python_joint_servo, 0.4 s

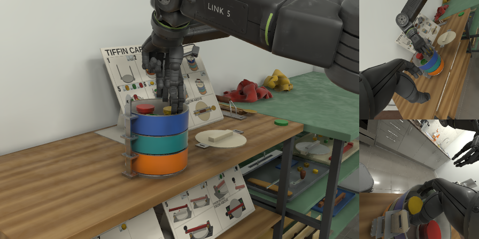R joints 78 11 -87 52 117 -72 -79, 565 17 150, 0 3 -100, -35 94 2, 58, tips 13 4 104, 20 74 105, 6 74 105, -8 34 55, -17 33 50. L joints 66 59 -57 98 96 -70 -28, 531 233 254, 0 0 -100, -48 88 0, 46, tips 13 -10 105, 20 -69 105, 6 -69 105, -8 -34 56, -18 -33 50. Torso joints 791. Base. Camera 366 941 414, 19 -94 -29, -98 -21 3
right.servo_j([1.354, 0.197, -1.513, 0.904, 2.050, -1.250, -1.374])
right.gripper.move(0.058)
right.move_thumb(0.013, 0.004, 0.104)
right.move_index(0.020, 0.074, 0.105)
right.move_middle(0.006, 0.074, 0.105)
right.move_ring(-0.008, 0.034, 0.055)
right.move_little(-0.017, 0.033, 0.050)
left.servo_j([1.153, 1.025, -1.001, 1.710, 1.673, -1.224, -0.487])
left.gripper.move(0.046)
left.move_thumb(0.013, -0.010, 0.105)
left.move_index(0.020, -0.069, 0.105)
left.move_middle(0.006, -0.069, 0.105)
left.move_ring(-0.008, -0.034, 0.056)
left.move_little(-0.018, -0.033, 0.050)
torso.move(0.791)
base.move(0.000, 0.000, 0.000)

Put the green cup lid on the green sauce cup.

right.servo_j([1.401, 0.216, -1.511, 0.949, 2.068, -1.270, -1.329])
right.move_thumb(0.013, 0.003, 0.104)
right.move_index(0.019, 0.074, 0.106)
right.move_little(-0.018, 0.033, 0.049)
left.servo_j([1.155, 1.025, -1.001, 1.710, 1.674, -1.227, -0.486])
left.move_little(-0.017, -0.033, 0.050)
torso.move(0.789)
